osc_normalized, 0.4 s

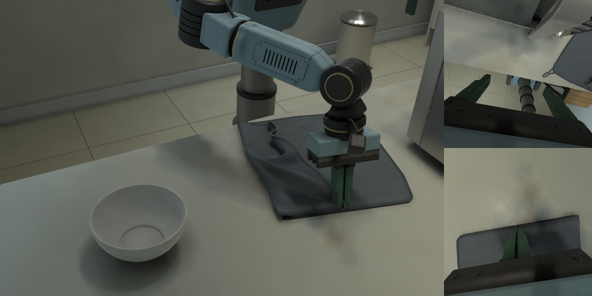R 653 -190 1038, 24 -5 -97, -20 -98 1, 2. L 409 189 1251, 0 0 -100, 0 -100 0, 110. Camera 1168 -666 1621, -74 35 -58, 42 91 0

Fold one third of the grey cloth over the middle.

[0.001, 0.003, -0.006, 0.000, 0.000, 0.000, 0.95, 0.000, 0.000, 0.000, 0.000, 0.000, 0.000, -1.00]
